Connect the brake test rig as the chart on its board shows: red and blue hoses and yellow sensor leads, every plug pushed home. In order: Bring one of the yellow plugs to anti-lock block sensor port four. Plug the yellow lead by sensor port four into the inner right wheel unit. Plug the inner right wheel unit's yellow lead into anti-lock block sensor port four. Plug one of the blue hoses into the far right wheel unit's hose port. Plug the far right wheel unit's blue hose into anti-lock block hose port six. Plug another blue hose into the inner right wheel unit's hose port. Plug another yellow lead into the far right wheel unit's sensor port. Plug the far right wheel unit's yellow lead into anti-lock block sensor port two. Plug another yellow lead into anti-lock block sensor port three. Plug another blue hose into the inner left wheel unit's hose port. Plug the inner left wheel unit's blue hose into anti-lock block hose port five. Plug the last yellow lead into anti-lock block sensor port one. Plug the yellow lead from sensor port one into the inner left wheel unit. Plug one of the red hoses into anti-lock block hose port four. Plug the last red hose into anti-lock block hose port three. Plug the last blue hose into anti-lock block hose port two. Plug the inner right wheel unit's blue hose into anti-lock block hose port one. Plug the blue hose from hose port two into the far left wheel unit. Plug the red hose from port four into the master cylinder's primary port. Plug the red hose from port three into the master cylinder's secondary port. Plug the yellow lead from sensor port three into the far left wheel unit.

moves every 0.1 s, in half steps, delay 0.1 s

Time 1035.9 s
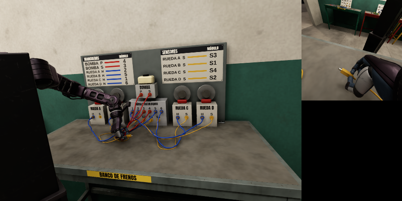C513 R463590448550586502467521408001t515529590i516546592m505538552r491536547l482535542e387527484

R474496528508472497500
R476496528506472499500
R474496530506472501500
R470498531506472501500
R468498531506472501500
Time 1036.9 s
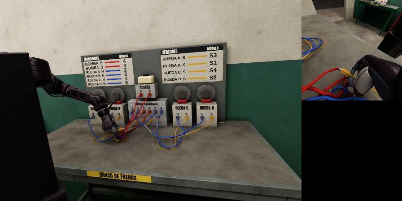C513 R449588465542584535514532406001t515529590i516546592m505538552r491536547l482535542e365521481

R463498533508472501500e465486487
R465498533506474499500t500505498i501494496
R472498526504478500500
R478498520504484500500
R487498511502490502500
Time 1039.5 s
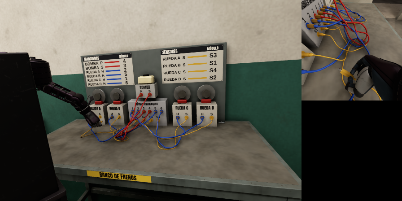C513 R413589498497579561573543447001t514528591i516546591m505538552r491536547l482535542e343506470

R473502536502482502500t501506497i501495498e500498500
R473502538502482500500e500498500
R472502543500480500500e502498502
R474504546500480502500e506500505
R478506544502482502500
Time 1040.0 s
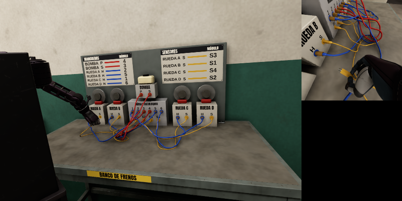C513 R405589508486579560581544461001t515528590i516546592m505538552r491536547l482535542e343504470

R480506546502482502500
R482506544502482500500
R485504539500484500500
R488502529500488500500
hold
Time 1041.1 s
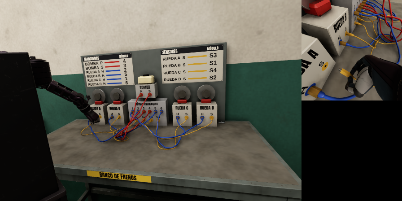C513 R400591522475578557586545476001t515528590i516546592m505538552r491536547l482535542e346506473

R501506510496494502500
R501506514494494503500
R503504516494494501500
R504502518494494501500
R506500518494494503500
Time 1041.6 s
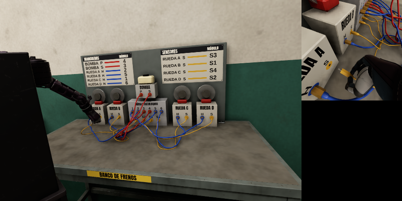C513 R400593526471580552586545478001t515528590i516546592m505538552r491536547l482535542e350506475

R506498518496496502500
R505498514496498500500
R503498508498498500500
R502498502
hold
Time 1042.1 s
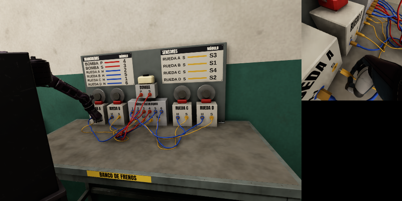C513 R401593529468582548587546479001t515528590i516546592m505538552r491536547l482535542e354506478

hold
R500498498
hold
R500498500
R500496502
R500496502
R500496504
hold
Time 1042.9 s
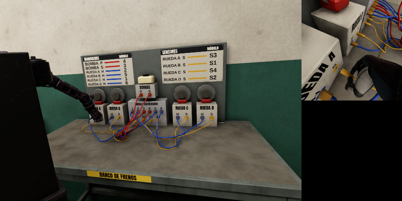C513 R401593530468582548587546480001t515528590i516546592m505538552r491536547l482535542e354506478

R502498502
hold
R500498502
hold
R500498502
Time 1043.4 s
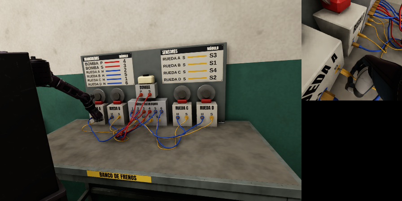C513 R401593531468582548587546480001t515528590i516546592m505538552r491536547l482535542e355506478

hold
R500498502
R500498502t502507497i501494497
R500498502t501508496i501493496
R500498498t502509495i502492495
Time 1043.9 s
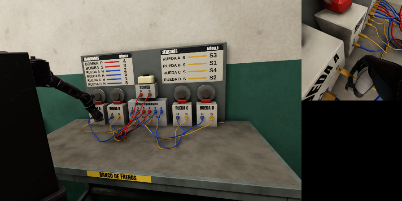C513 R401593532468582548587546480001t515528590i516546592m505538552r491536547l482535542e355506479

Rt502510495i502491495
Rt502511495
Ri500490494
Rt500510495i498489493
hold
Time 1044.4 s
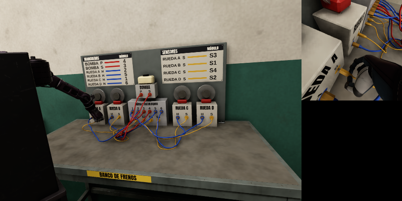C513 R402593531468582548587546479001t516529590i518546593m505538552r491536547l482535542e355506479

Rt502508496i502492496
hold
Ri500491495
Rt501510495i500490493
Rt502511494i501489492
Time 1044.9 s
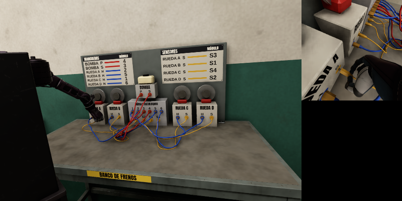C513 R401593532468582548587546480001t515529590i517546592m505538552r491536547l482535542e355506479

Rt502507497i502493496
Rt502509496i501491495
Rt502510495i502490494
R500496498502500500500t502511494i501489493
R500496498504502500500t502507496i502493496
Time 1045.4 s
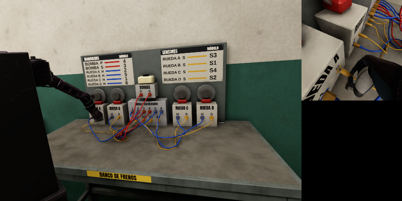C513 R401593532468582549587546480000t515529590i515546592m505538552r491536547l482535542e355506479

R500496498t502509496i502492495
R500494500504502498500t502507497i501493496
R500494502504502498500t501509496i500491494
R500494504506504497500t501510495i500489493
R502494504t502511495
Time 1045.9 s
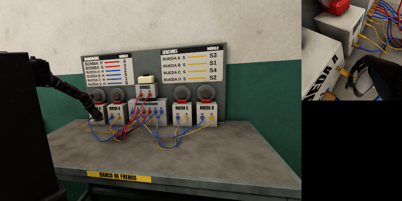C513 R401592532470580551587545479000t515529590i516546592m505538552r491536547l482535542e354506478

R502494502504502500500t502512494i502488492
R500494502504502500500t502513493i502487491
hold
hold
hold
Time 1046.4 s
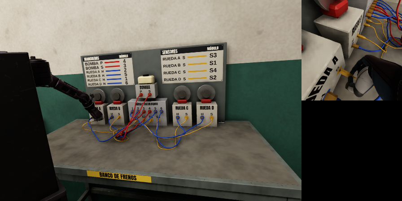C513 R402591532471579554586546479000t515530590i515546592m505538552r491536547l482535542e354506478

hold
R502496504
R503494506
hold
hold
hold
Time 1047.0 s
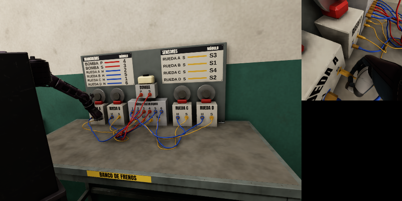C513 R402591532471579554586546479000t515530590i515546592m505538552r491536547l482535542e354506478

R501498506
hold
hold
R503498508
R503498512
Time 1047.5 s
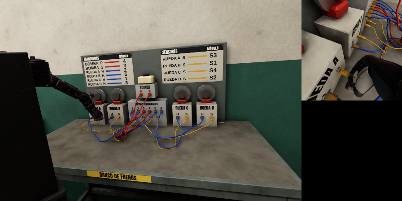C513 R402591532471579554586546479000t515530590i515546592m505538552r491536547l482535542e354506478

hold
hold
hold
hold
hold
R501498506
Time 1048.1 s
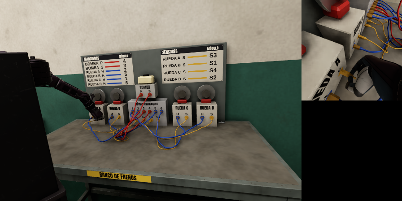C513 R402591533471579554586546479000t515530590i515546592m505538552r491536547l482535542e355506478

R501498508
hold
R501496508
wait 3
R501496510
R501496512
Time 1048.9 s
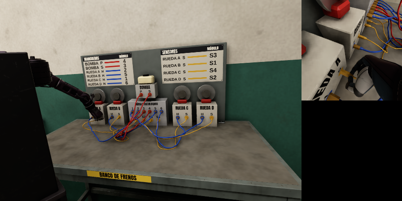C513 R402591533471579554586546479000t514530590i515546592m505538552r491536547l482535542e355506478

hold
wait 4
R501496508
R500496504
R500496500
R498496496
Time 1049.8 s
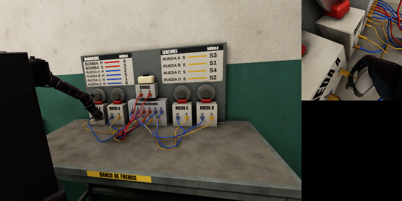C513 R402591533471579554586546479000t514530590i515547592m505538552r491536547l482535542e355506478

R497496494
R497496492
hold
R499496490
hold
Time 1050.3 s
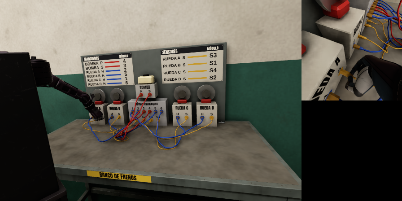C513 R402591533471579554586546479000t515530591i515546592m505538552r491536547l482535542e354506478

R499498492t501512494
hold
hold
hold
R499498494t500506497i501493496
R502498496t500500499i500499500
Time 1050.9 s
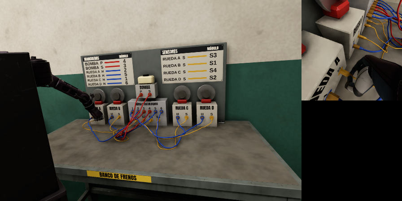C513 R402591533471579554587546479000t516530591i515546592m505538552r491536547l482535542e354506478

Rt500498500i500502500
Rt500496500i499504500
Rt500493501i499509499m500499502r500500501l500499501
Rt499494500m500498506r500497503l500498504
Rt499498499i500505499m500499507r500499504l500499503
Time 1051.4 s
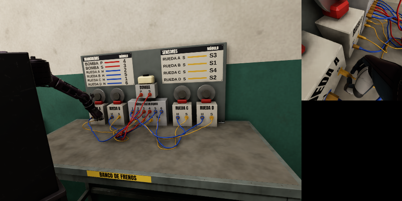C513 R402591533471579554587546479009t516524591i515552592m505538553r491536547l482535543e354506478

R500498498t499501499m500499506r500498506l501498503
Ri500499500m500500505l501499504
R500494496r500499504
R503490490
R505484484r500500502l500500501
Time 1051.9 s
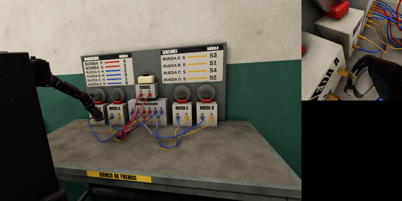C513 R402591533471579554586546479009t515524590i515555592m505536562r491534554l482532549e354506478

R506478475l500500501
R504474472
R499472470502498500500
R495474470
R493476470502496498500
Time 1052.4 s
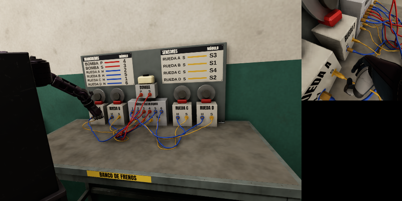C513 R403585527471579554587546480009t515524590i514555592m505536562r491534556l482532550e351501476

R491478471504496498500
R489478469504496498500
R487480471
R486484477502498498500
R491490485
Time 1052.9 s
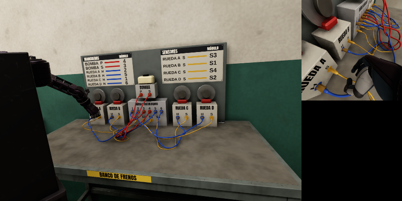C513 R400580520471578555588545483009t515524590i514555592m505536562r491534556l482532550e344499471

R495494490
hold
R500498498
hold
R500498496t499494500i499506500
R497496488500498500500t498484503i498518503e500492500
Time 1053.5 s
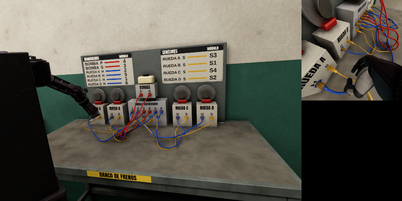C513 R400579519471578555588544484009t515524590i514555592m505536562r491534556l482532550e342498470

R494490480t499482509i498524511e498484496
R493482468502496498500t499479513i499526512e491476491
R490476459502494496500t502479510e489472485
R490472455502494496500t501485505e484468481
R490474453500494498500t499492500i500503499e486472481
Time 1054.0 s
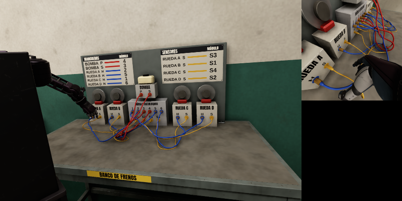C513 R398576512471578555589543487054t514495604i512587604m505537562r491534556l482532550e341494468

R490474453500494498500t498497499i500502499e488470481
R490476455e488470481
R493478462500496498500e491474485
R493484470e493480489
R496492482500498498500e497490494
